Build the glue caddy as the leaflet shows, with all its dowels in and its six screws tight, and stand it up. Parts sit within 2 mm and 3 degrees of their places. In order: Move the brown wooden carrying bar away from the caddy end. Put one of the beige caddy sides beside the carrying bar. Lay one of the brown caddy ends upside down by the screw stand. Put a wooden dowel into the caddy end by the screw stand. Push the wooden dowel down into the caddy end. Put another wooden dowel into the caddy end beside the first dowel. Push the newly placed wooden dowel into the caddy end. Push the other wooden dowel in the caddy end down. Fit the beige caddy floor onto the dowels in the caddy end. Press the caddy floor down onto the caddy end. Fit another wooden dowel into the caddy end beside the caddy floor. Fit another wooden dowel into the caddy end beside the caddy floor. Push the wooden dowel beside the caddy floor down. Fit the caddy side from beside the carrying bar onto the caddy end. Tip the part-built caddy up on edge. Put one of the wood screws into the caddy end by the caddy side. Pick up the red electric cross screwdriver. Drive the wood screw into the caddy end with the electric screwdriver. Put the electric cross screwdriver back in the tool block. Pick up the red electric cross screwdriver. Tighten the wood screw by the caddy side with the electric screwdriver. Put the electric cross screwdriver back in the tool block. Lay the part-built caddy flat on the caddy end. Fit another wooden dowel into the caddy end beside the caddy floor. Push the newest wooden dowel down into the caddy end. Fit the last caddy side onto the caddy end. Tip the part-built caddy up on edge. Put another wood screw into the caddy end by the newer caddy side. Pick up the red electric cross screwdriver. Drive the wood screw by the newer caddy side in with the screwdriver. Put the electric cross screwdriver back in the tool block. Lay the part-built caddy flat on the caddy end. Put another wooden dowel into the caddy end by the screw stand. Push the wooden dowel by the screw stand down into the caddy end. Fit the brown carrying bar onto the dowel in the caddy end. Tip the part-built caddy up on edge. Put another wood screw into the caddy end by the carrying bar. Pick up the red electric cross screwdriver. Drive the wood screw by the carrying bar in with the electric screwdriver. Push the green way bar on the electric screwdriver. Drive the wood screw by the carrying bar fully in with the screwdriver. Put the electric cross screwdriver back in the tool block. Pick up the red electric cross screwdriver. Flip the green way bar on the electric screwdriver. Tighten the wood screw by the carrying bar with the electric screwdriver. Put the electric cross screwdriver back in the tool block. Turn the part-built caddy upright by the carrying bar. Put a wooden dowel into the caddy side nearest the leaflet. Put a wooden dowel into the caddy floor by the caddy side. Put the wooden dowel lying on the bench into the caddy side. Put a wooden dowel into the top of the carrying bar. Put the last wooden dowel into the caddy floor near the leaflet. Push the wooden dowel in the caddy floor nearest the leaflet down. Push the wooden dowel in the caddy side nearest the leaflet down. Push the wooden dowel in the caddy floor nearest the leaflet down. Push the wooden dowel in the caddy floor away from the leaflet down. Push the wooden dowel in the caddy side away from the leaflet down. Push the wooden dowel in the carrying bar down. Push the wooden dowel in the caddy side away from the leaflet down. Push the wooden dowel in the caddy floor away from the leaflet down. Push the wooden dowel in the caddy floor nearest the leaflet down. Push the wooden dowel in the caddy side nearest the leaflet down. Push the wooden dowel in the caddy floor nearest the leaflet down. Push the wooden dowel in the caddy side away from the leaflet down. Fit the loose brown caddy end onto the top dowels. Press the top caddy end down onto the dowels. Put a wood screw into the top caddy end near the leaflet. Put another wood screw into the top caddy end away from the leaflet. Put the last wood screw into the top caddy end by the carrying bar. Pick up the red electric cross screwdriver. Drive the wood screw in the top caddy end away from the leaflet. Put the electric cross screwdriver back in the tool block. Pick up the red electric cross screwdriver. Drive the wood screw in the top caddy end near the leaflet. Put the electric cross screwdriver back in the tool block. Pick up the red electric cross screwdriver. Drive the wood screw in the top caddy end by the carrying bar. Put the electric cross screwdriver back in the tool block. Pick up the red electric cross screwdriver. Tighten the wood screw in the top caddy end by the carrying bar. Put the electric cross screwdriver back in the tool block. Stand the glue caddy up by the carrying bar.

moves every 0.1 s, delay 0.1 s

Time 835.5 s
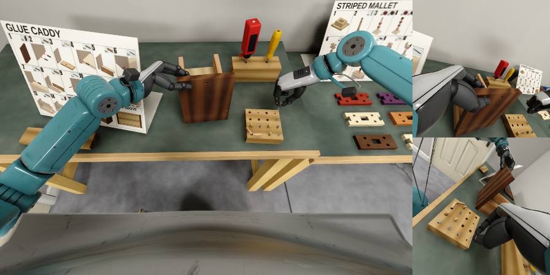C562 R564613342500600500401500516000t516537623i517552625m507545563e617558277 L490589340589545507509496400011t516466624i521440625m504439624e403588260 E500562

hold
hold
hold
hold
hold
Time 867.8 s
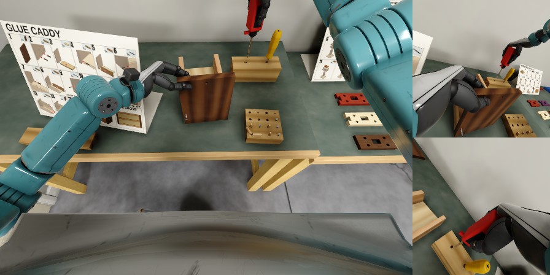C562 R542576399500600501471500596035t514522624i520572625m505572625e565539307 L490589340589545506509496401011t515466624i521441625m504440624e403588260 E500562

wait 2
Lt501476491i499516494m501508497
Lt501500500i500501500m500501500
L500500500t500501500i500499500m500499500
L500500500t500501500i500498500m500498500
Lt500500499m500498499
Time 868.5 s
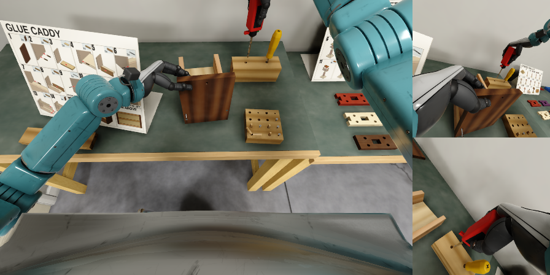C562 R542576399500600501471500596035t514522624i520572625m505572625e565539307 L490588340589546507509496401016t515469624i521439625m504438625e403588260 E500562

Lt500501499i500498500m500497500
Lt500508500i500492500m500491501
Lt500515500i500486500m500486501
Rt504535488i500477493 Lt500512500
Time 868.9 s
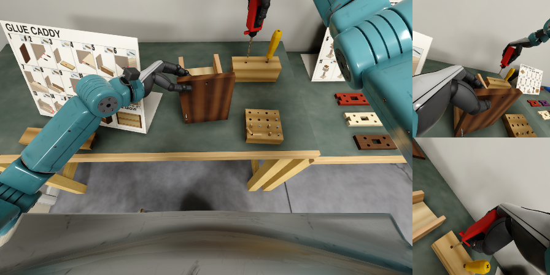C562 R542576399500600501471500596035t514522624i520572625m505572625e565539307 L490588340589546506509496401026t515474624i521433625m504432625e403588260 E500562

Lt500506500m500495500
hold
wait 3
L496498499
L491495499
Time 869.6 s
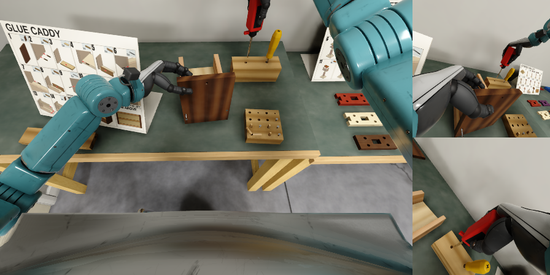C562 R542576399500600501471500596035t515522624i521572625m505572625e565539307 L490588340589546506509496401044t515483624i521424625m504424625e403588260 E500562

L486493498
L483491498
L482491498
L483491499
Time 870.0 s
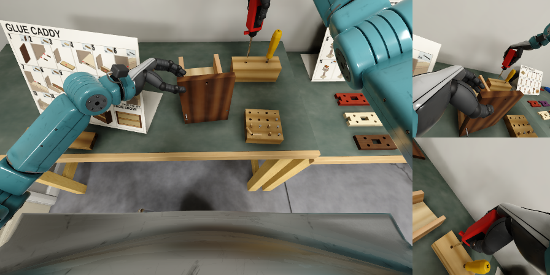C562 R542576398500600501471500596035t515522624i521572625m505572625e565539307 L484585339589546507509496401044t515483624i521424625m504424625e397584258 E500562

L486492499
L488493499
L491495500
L494497500
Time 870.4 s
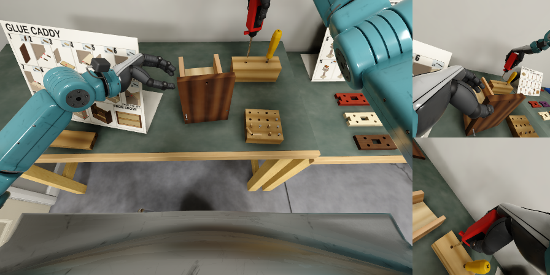C562 R542576398500600501471500596035t514522624i521572625m505572625e565539307 L478582339589546507509496401044t515483624i521424625m504424625e393581257 E500562

L497498500
hold
hold
hold
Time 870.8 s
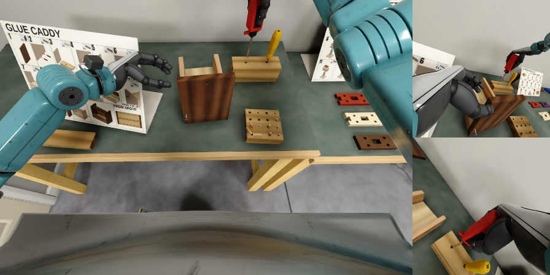C562 R542576398500600500471500596035t515522624i521572625m505572625e565539307 L476581339589546506509496401044t515483624i521424625m504424625e392580257 E500562

B496500500
Rt505535487m499487496 B483499500
B469497500
B462496500
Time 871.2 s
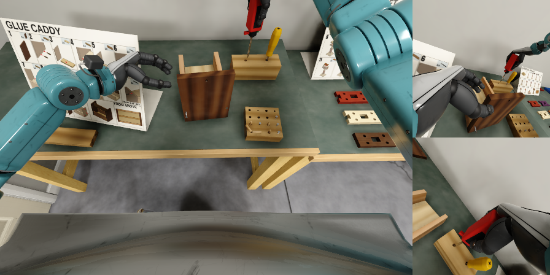C562 R543576394500600500471500596035t516521624i521572625m504572625e566538301 L477581334589546506509496401044t515483624i521424625m504424625e393580252 E500562

B465497500
B478498500
L499502503
hold
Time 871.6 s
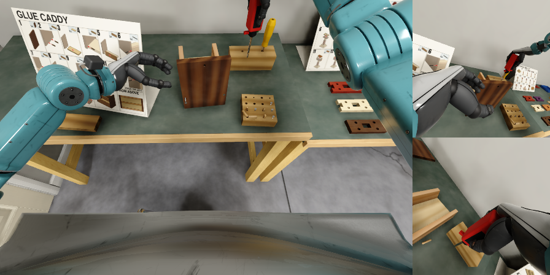C562 R540580400500600501472499596035t516521624i521572625m503572625e563543308 L474585341589546506509496400044t515483624i521424625m504424625e389584259 E500562

hold
hold
hold
hold
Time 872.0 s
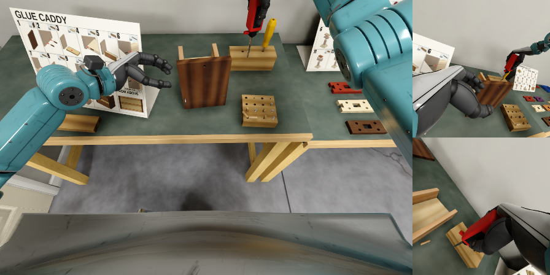C562 R537579399500600501471500596035t516521624i521572625m503572625e561541307 L472584339589546507510496401044t515483624i521424625m504424625e388583257 E500562

hold
R500499494502498498500t502535487m501488496 L500503502
R501500487505495496500 L499507504
R502504478507492493500 L500510507
